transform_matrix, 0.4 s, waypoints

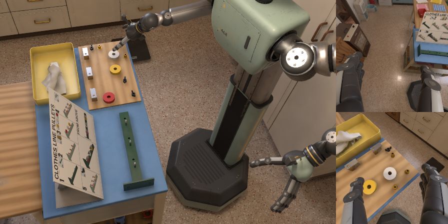R 300 -560 141, 38 -54 -75, -82 -57 -1, 126, tips 0 -75 145, 23 74 147, 0 74 147, -23 74 147. L 391 474 468, 72 -15 -68, -27 -96 -8, 126, tips 0 76 145, 23 -74 147, 0 -74 147, -23 -74 147. Base. Camera 912 602 1431, -36 -43 -83, -82 56 7
right matrix: 0.425 -0.822 0.380 0.300 -0.621 -0.570 -0.538 -0.560 0.659 -0.007 -0.752 0.141; gripper: 0.126; thumb: 0.000 -0.075 0.145; index: 0.023 0.074 0.147; middle: 0.000 0.074 0.147; ring: -0.023 0.074 0.147
left matrix: 0.642 -0.269 0.718 0.391 -0.237 -0.960 -0.148 0.474 0.729 -0.075 -0.680 0.468; gripper: 0.126; thumb: 0.000 0.076 0.145; index: 0.023 -0.074 0.147; middle: 0.000 -0.074 0.147; ring: -0.023 -0.074 0.147
base: 0.000 0.000 0.000

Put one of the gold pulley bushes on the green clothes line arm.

right matrix: 0.415 -0.833 0.365 0.294 -0.633 -0.553 -0.542 -0.562 0.654 -0.007 -0.757 0.141; index: 0.023 0.077 0.146; ring: -0.023 0.077 0.146
left matrix: 0.643 -0.269 0.717 0.391 -0.237 -0.960 -0.148 0.474 0.728 -0.075 -0.681 0.468
